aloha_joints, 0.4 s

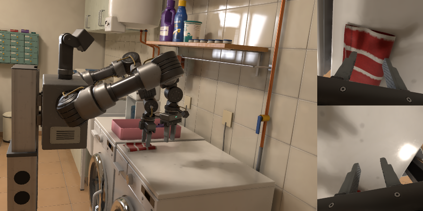R joints 123 22 -115 107 -70 26 48, 505 -168 973, 0 0 -100, -82 -58 0, 41. L joints 117 -1 -120 103 -62 22 14, 468 52 887, -1 12 -99, 4 -99 -12, 53. Torso joints 636. Base. Camera -46 -1429 1375, 35 92 -18, 94 -34 8
[2.047, -0.023, -2.087, 1.803, -1.085, 0.381, 0.236, 0.48, 2.147, 0.377, -2.000, 1.859, -1.224, 0.451, 0.833, 0.37, 0.636, 0.000, 0.000, 0.000]

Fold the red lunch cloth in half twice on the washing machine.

[2.019, -0.030, -2.101, 1.791, -1.079, 0.355, 0.231, 0.48, 2.147, 0.378, -1.999, 1.859, -1.224, 0.451, 0.833, 0.37, 0.636, 0.000, 0.000, 0.000]
